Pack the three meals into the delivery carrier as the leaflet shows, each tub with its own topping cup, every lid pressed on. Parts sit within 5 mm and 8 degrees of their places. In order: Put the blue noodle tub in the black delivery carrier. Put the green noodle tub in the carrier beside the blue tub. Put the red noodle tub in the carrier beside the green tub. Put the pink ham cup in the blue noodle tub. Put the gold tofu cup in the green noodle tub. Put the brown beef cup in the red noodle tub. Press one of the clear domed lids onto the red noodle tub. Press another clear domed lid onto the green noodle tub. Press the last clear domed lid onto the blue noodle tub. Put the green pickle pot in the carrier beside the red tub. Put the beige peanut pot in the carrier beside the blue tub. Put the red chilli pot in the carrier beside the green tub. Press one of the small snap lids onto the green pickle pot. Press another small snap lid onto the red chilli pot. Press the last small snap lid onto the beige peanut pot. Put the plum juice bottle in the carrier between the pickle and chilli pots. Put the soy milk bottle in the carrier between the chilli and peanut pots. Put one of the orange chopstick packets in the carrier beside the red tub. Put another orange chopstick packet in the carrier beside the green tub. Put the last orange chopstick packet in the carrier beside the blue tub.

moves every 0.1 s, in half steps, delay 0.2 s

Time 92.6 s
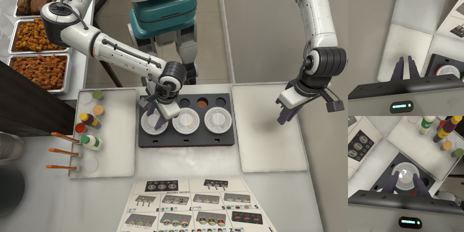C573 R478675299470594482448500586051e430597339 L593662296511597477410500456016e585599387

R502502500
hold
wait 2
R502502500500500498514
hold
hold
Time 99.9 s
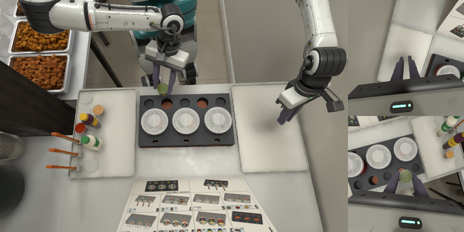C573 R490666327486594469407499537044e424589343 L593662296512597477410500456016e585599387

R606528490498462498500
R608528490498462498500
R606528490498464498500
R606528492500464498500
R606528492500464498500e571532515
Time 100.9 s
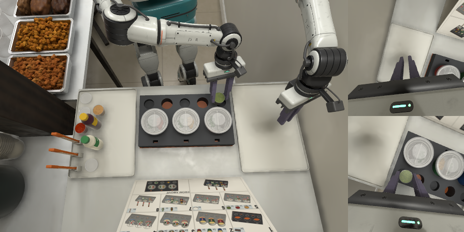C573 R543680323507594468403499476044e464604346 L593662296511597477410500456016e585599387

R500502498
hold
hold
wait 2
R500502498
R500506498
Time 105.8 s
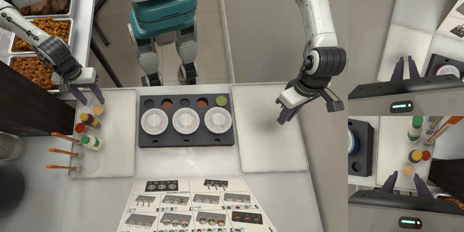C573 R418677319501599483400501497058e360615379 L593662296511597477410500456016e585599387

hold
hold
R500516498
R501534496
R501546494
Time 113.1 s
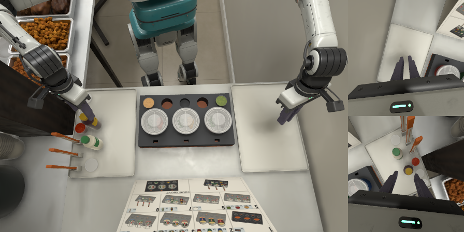C573 R415663302492599485416501554058e369606367 L593662296511597477410500456016e585599387

R473572490500516502500
R492554497500508502500
R500530500
R502510500
hold
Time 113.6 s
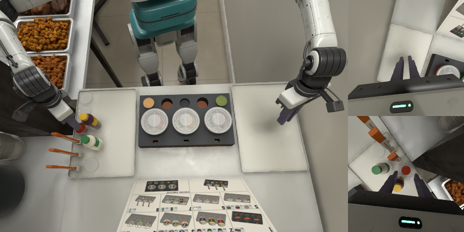C573 R402674298489599488427500568058e367609368 L593662296511597477410500456016e585599387

hold
hold
R498516498
R496534497
R495546495500502500500
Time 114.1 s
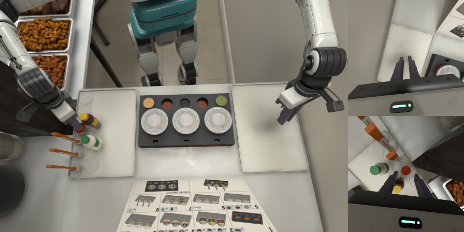C573 R402677298488598488427500569058e367610368 L593662296511597477410500456016e585599387

R495550495
R497544496
R497538496
R497532496e503502496
R497528496e502496498
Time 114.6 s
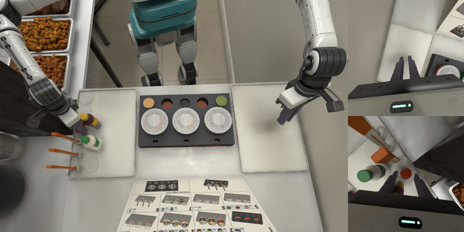C573 R401689297488599488428500569058e368612367 L593662296511597477410500456016e585599387

R498516498
hold
hold
R500500500500500500483
hold
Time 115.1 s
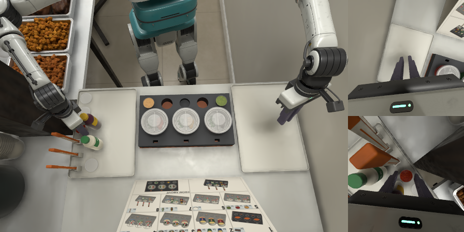C573 R400694297488598488428500569058e368612366 L593662296511597477410500456016e585599387

hold
hold
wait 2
R500476500
R500450500
R500424500
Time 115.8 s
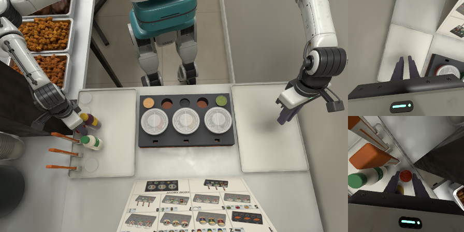C573 R400694296488598488428500569044e368612366 L593662296511597477410500456016e585599387

R500408500
R500398500500500500500
R502398500
R514400504e511468493
R529406506500498500500e518462486
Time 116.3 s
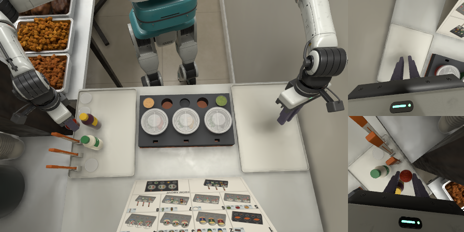C573 R400676296488598487428500569044e368609368 L593662296511597477410500456016e585599387

R555426513500496500500
R578452518500494500500
R594482522502494502500
R598506523502494502500
R600518523500494500500e536482470
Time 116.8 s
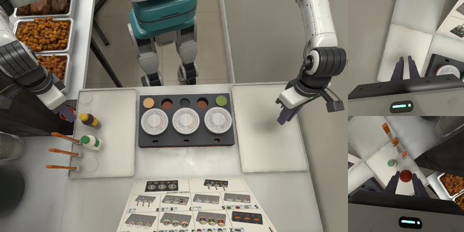C573 R412651299489598486426501567044e372601365 L593662296512597477410500456016e585599387

R598522523500494498500e540480471
R600522525500492498500
R600524523500492498500
R600522523500494498500
R598522523500494498500
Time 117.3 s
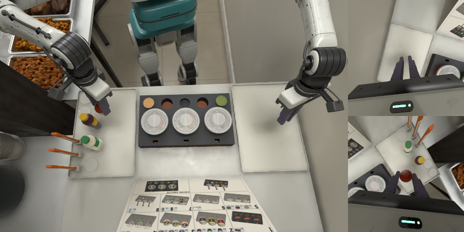C573 R439655306489598486422500562044e384596355 L593662296512597477410500456016e585599387

R598522523500492498500e567488468
R600522523500492498500e572486471
R600522523500494500500
R598524523500494500500
R598524523500492498500
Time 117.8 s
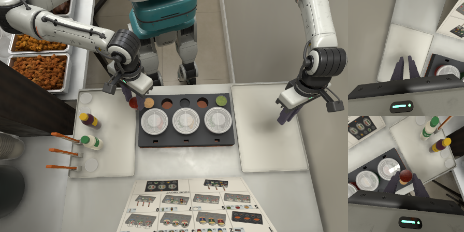C573 R464661311490598486418500558044e402593346 L593662296512597477410500456016e585599387

R598522525500492498500
R598522523500494498500e588502489
R598526523498494498500
R586540521498494498500
R571552515500494500500
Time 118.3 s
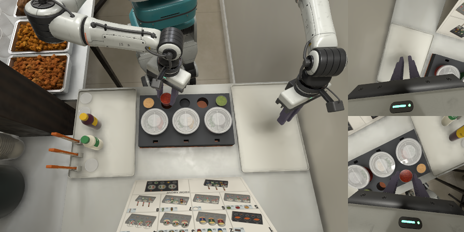C573 R491667318490598486415499553044e426594340 L593662296512597477410500456016e585599387

R541554507500494500500
R514546504
R500526500
hold
R500500500500500498500
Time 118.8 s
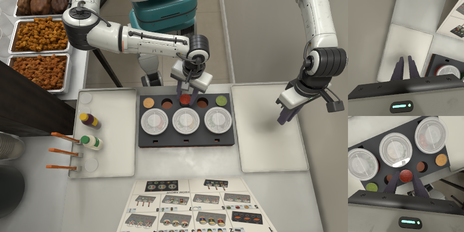C573 R509680322491598485412499548044e441600339 L593662296511597477410500456016e585599387

hold
hold
hold
hold
R502504502
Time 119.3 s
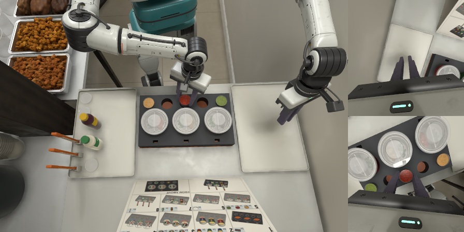C573 R509681322492599485412500548044e441601339 L593662296511597477410500456016e585599387

R502508502
R500512500
R500512500
R500512500
R500512500
R500510500e504500501
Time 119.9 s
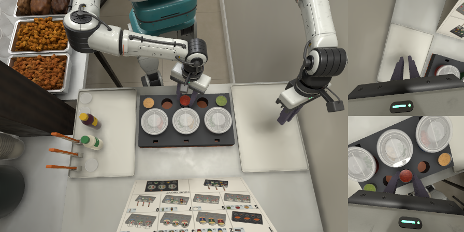C573 R509684322492599485412500548044e441602339 L593662296511597477410500456016e585599387

R500510500e504500501
R500510500500500500510e502500500
R500508500
hold
hold
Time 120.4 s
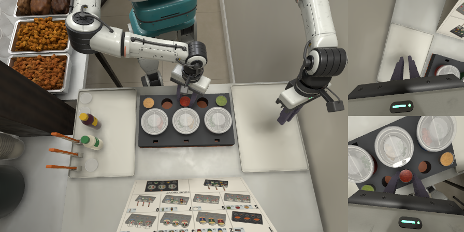C573 R509687323492599485412500548044e442603339 L593662296511597477410500456016e585599387

R500500500
hold
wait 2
R498478500
R496454501
R483434506498502500500
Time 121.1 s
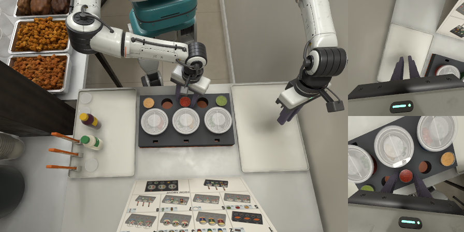C573 R509687322492599485412500548054e442603339 L593662296511597477410500456016e585599387

R462426509498506502504
R433448515498510502500
R410480523498512502500e423474506
R400498523497514504500
R398504523497514504500
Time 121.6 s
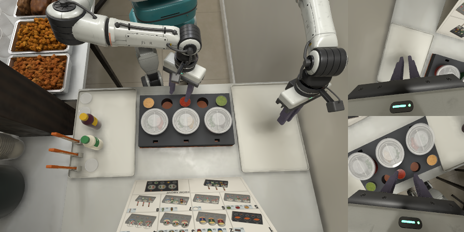C573 R501672325491598483414501552054e432595340 L593662296511597477410500456016e585599387

R398508523497514504500
R398508521497516506500
R397508517497516506500e418500526
R396508511497514504500
R395508502497514504500
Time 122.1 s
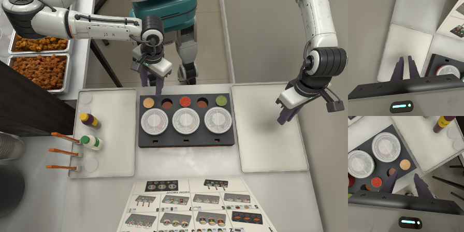C573 R473672331486597481422501562058e408593343 L593662296511597477410500456016e585599387

R396508494497516506500
R399506487497516506500
R400506481497514506500e427522549
R398506475497514506500e433524552
R401506471497514506500e439530551
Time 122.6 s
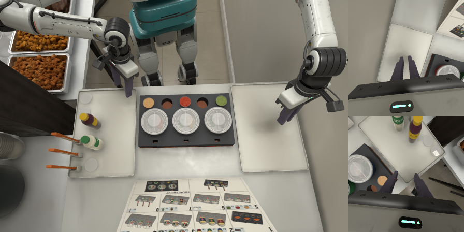C573 R445674331481596481431501573058e384598354 L593662296511597477410500456016e585599387

R401506469497514506500e445532551
R401508469497514506500
R403508469497514506500
R411512472497514506500
R442524480497510504500
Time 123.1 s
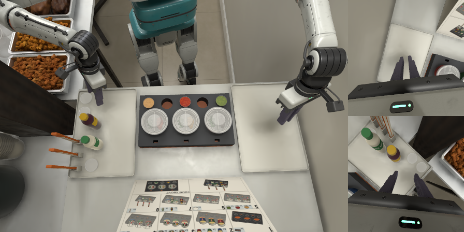C573 R420676324475595481440500580058e367607369 L593662296511597477410500456016e585599387

R473532490497506504500
R492522497
hold
hold
hold
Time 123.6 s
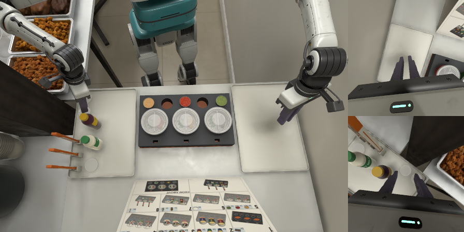C573 R404682319471594482448500585058e363612375 L593662296511597477410500456016e585599387

hold
R495516495
R489534492
R485544492
R485546490
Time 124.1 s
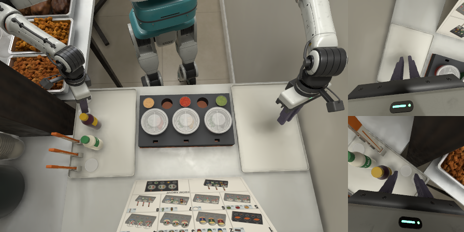C573 R403684318470594482448500585058e363612375 L593662296511597477410500456016e585599387

R487542492500500498500
R491536493
R491530495
R493526495
R496516497
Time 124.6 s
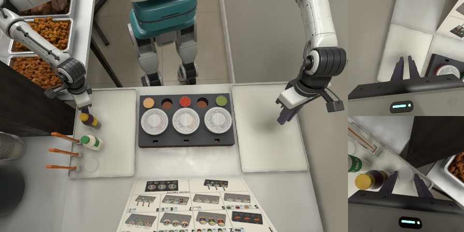C573 R400695316471594483448500585058e363614374 L593662296511597477410500456016e585599387

R498504498
hold
R500500500500500500490
hold
hold
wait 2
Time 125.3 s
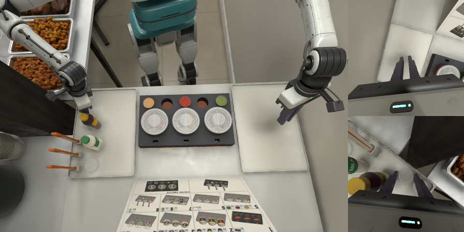C573 R399698315471594482448500585058e363615374 L593662296511597477410500456016e585599387

hold
R500500500500500500495
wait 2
R500476500
R500450500
R500424500
R500406500
R509398505500498502500
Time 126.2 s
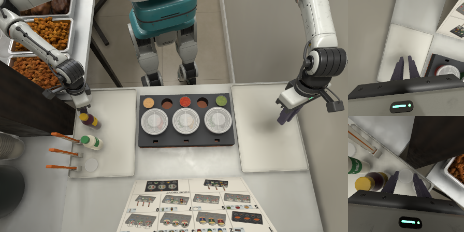C573 R399695315471594482448500585052e362615375 L593662296511597477410500456016e585599387

R521400511500496502500
R542414520500490500500
R565436529502482500500
R582466537502478502500e525466467
R594492540502476500500e529464463
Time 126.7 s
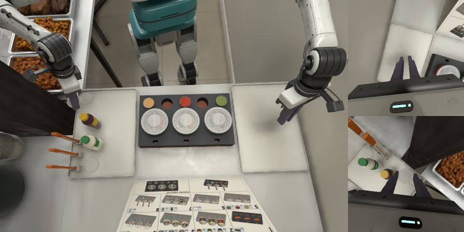C573 R402669317472594481446501584052e362611376 L593662296511597477410500456016e585599387

R597508543500476500500e536466458
R597514543500476498500e546468454
R597516545502474498500e553468450
R599516545502474498500e561468448
R599514543502474498500e571468447
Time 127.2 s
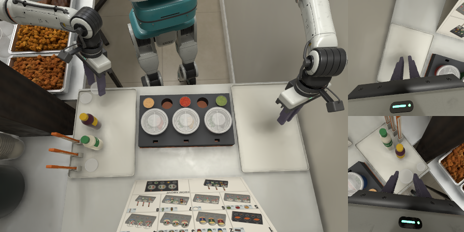C573 R428664329476594474427500569052e372602365 L593662296512597477410500456016e585599387

R599514543502474498500e581470448
R599516541500474498500e589474451
R602516536500474498500e597478454
R606514526502474498500
R609514516502472498500
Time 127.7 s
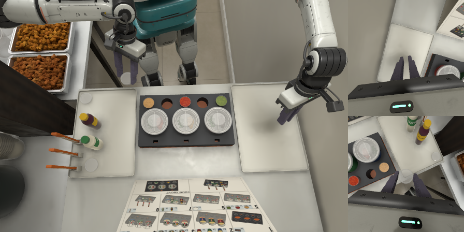C573 R455668340482594469413500549052e393593350 L593662296512597477410500456016e585599387

R611516502501472496500
R608516490501472496500
R608514478500474498500e580508486
R605514467500474498500e575506494
R604514463500474498500
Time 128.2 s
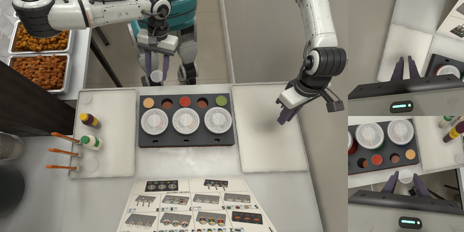C573 R481671344490594467404499528052e421592342 L593662296512597477410500456016e585599387

R604514463498474498500
R604512463498474498500
R604512461498474498500
R604514461498474498500
R604514461499474496500e565526511
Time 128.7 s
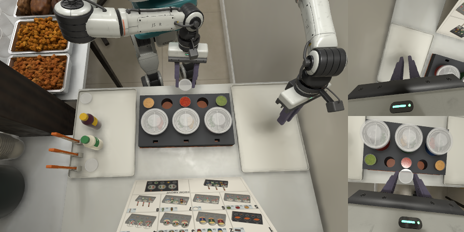C573 R512675335498594466400499502052e441596341 L593662296512597477410500456016e585599387

R602514461499474496500e567526515
R596512462498476498500e564528518
R577510470498480498500e554520519
R553506479498486498500e536514515
R528502486498492498500
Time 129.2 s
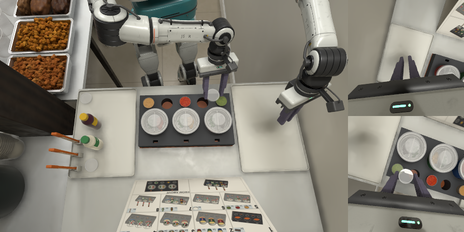C573 R539679325507594467402499479052e461603344 L593662296512597477410500456016e585599387

hold
hold
hold
hold
R500510500
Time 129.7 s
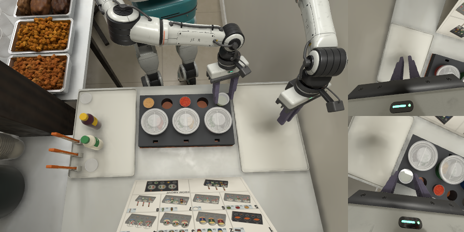C573 R546680323510594467404500472052e466605347 L593662296511597477410500456016e585599387

R500520500
R500522500
R500518500
R500516500
R500514500
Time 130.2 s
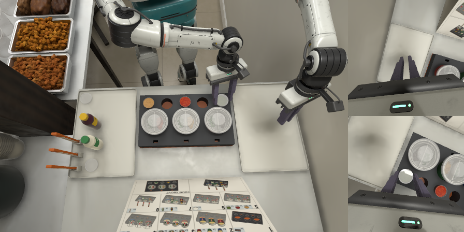C573 R546683322510594467404500472052e466607346 L593662296511597477410500456016e585599387

R500506500
R500502500
hold
hold
hold
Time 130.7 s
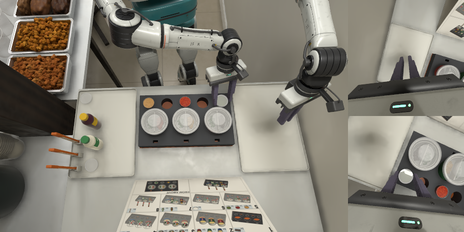C573 R546685323510594467404500472052e466608346 L593662296511597477410500456016e585599387

R500502500500500500514
R500502500500500500508
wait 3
R500498500
R500486500
R498464500
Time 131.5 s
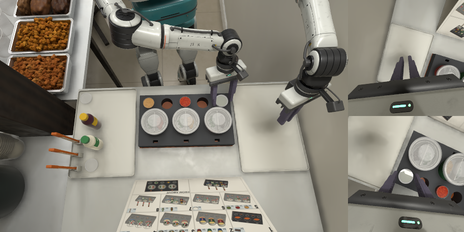C573 R546685323510594467404500472060e466608346 L593662296511597477410500456016e585599387

R476454501502496500500
R441462504504492503500e436468478
R411478504506488503500e409472470
R397494505508486503500e395484470
R392504506508486503500e392496476
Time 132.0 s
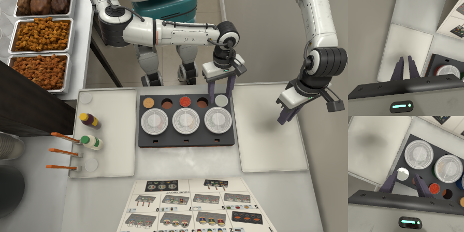C573 R541677323510594468405500469060e459603344 L593662296511597477410500456016e585599387

R392506508507486505500e391496486
R392506508507486505500e392498494
R392506508509486505500e393504500
R392508508509484505500e394506508
R390508506507484505500e395508517
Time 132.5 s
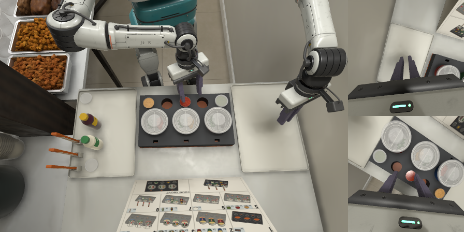C573 R515676325512596474409500458060e429600338 L593662296511597477410500456016e585599387

R390508506507486507500e398510523
R390508508507486507500e401510531
R390506508507486507500
R392504506507486505500
R392506506507486505500
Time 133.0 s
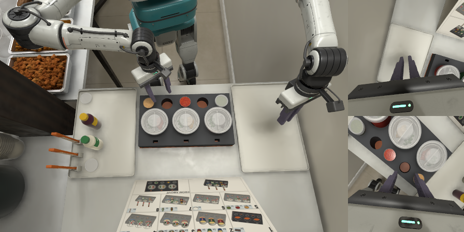C573 R482678327512598483417500444060e400603344 L593662296511597477410500456016e585599387

R390508508507486507500
R390506508507486507500
R392506506505484507500
R392506506505484507500
R390506506505486509500
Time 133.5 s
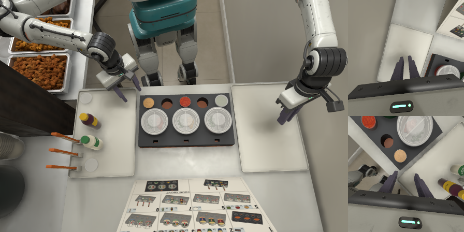C573 R452680329509599491426501433060e375609359 L593662296511597477410500456016e585599387

R390504506505486509500
R392504506505486507500
R392506506505486507500
R393506504505486509500
R405504504503488508500
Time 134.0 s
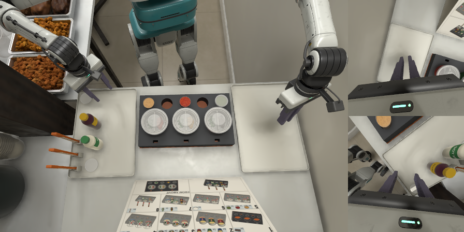C573 R422681330505600496436500423060e360616379 L593662296511597477410500456016e585599387

R429502503503490506500
R457502502
R484502500502498502500
R496500499
hold
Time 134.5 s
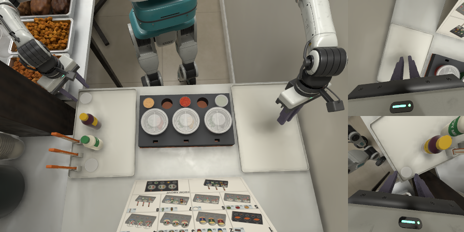C573 R401682332501600500444500417060e355619392 L593662296511597477410500456016e585599387

hold
hold
R500518500
R500536500
R498546502
R498548502
